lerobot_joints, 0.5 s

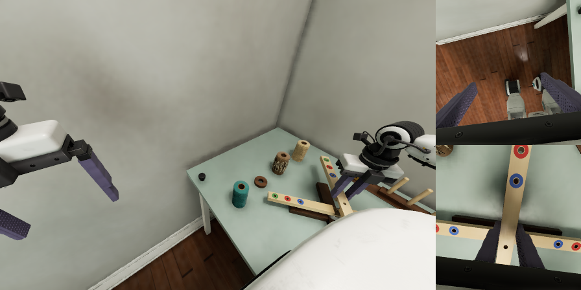R joints 98 127 -103 118 -97 87 -143, 177 -563 102, 0 0 -100, -71 -70 0, 30. L joints 120 36 -98 107 -64 92 -110, 399 130 297, 0 0 -100, 0 -100 0, 128. Torso joints 344. Base. Head -30 39. Camera 145 -43 564, 67 -39 -63, -50 -87 0
{"right_j1.pos": 98.2, "right_j2.pos": 126.8, "right_j3.pos": -102.7, "right_j4.pos": 118.0, "right_j5.pos": -97.2, "right_j6.pos": 86.7, "right_j7.pos": -142.6, "right_grip.pos": 23, "left_j1.pos": 119.7, "left_j2.pos": 35.8, "left_j3.pos": -98.3, "left_j4.pos": 107.2, "left_j5.pos": -64.4, "left_j6.pos": 92.0, "left_j7.pos": -109.8, "left_grip.pos": 100, "t1.pos": 344.0, "forward.pos": 0.0, "left.pos": 0.0, "turn_left.pos": 0.0, "pan.pos": -29.9, "tilt.pos": 39.2}

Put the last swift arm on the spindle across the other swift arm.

{"right_j1.pos": 98.0, "right_j2.pos": 127.0, "right_j3.pos": -103.4, "right_j4.pos": 117.9, "right_j5.pos": -97.5, "right_j6.pos": 85.9, "right_j7.pos": -143.4, "right_grip.pos": 0, "left_j1.pos": 119.7, "left_j2.pos": 35.8, "left_j3.pos": -98.3, "left_j4.pos": 107.3, "left_j5.pos": -64.4, "left_j6.pos": 91.9, "left_j7.pos": -109.8, "left_grip.pos": 100, "t1.pos": 344.2, "forward.pos": -0.1, "left.pos": 0.0, "turn_left.pos": 0.0, "pan.pos": -29.8, "tilt.pos": 39.2}
